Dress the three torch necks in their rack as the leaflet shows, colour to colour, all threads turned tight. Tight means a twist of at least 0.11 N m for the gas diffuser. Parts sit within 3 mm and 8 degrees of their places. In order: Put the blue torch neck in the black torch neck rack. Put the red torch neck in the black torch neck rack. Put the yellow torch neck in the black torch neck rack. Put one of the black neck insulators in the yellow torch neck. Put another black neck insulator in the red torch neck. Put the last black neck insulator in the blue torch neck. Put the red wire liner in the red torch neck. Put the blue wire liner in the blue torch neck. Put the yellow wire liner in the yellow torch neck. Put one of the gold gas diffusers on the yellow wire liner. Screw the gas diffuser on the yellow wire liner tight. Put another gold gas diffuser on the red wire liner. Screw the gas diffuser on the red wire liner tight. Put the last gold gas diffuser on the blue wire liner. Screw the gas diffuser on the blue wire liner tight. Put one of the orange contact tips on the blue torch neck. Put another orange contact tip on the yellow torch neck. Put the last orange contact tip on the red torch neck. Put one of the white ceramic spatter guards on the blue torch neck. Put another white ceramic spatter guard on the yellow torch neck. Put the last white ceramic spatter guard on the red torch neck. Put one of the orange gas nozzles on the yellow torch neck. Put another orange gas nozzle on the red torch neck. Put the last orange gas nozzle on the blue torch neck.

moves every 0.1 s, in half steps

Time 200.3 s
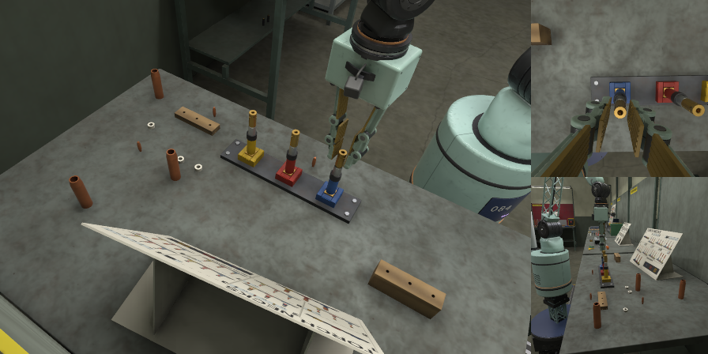C550 R548634381500600500420500560027e618457404

R500500500500416500500
R500500500500416500500
R500500500500416500500
R500500500500416500500
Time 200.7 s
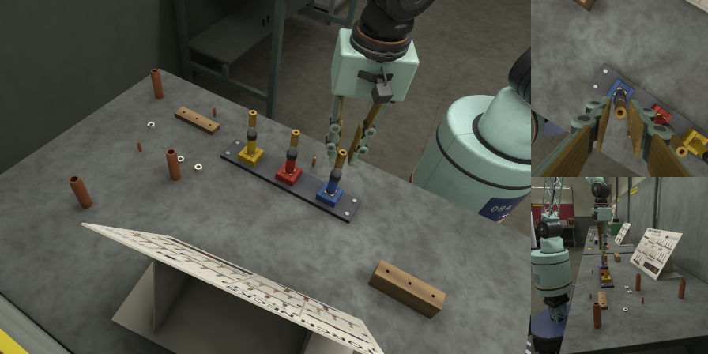C550 R548634381500600500400500503027e618457404

R500500500500416500500
R500500500500416500500
R500500500500416500500
R500500500500416500500
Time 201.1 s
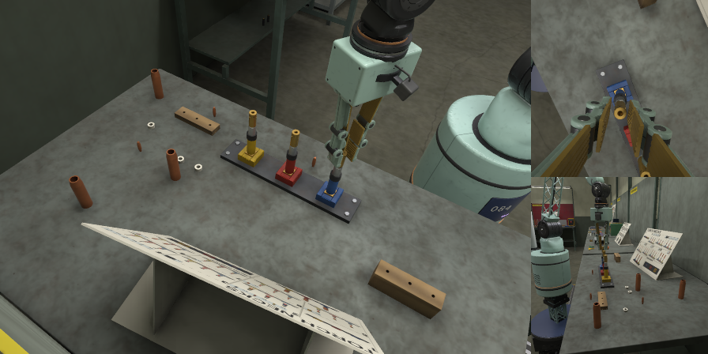C550 R548634380500600500416500446027e618457404

R500500500500416500500
R500500500500416500500
R499500501500416500500
R499500501500416500500
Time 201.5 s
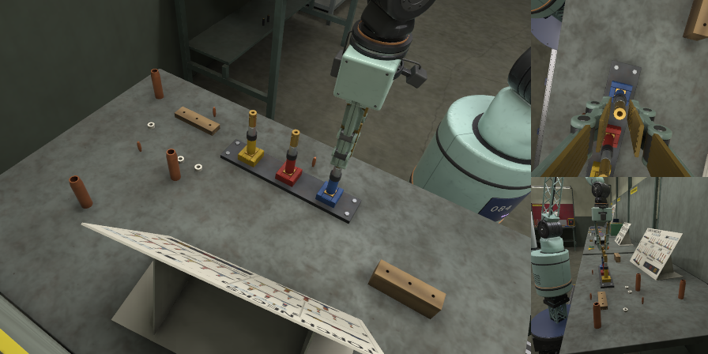C550 R548634381500600500462500407027e618457404

R500500500500416500500
R500500500500422500473
R501500501500450500500
R500500500500480500500
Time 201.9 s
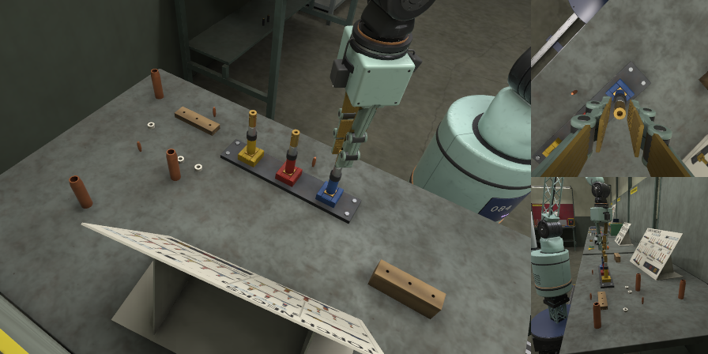C550 R548634381500600500513500401027e618457404

R500500500
hold
hold
R500500500500506500500
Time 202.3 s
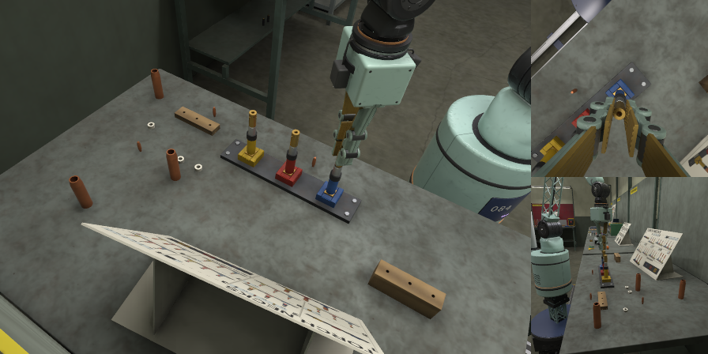C550 R548634381500600500514500401017e618457404

R500500500500534500500
R501500501500566500500
R500502500500584500500
R500502500500586500500
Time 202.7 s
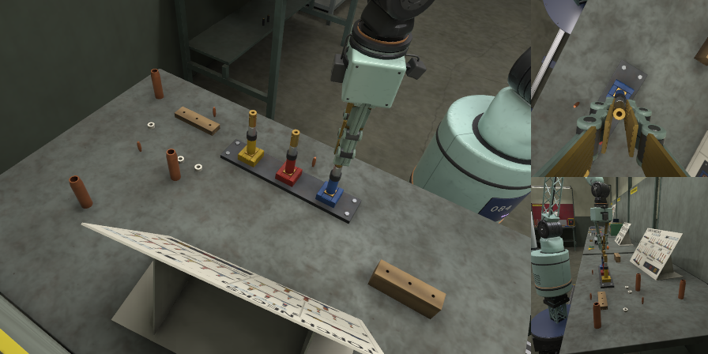C550 R548634381500600500475500403017e618457404

R500502500500586500500
R500502500500586500500
R500502500500588500500
R500502500500586500500
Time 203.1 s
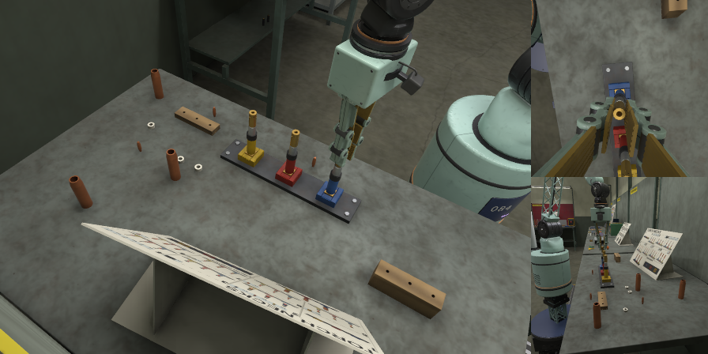C550 R548634381500600500423500436017e618457404

R500502500500586500500
R497502500500586500500
R497502500501586499500
R499502499501586499500
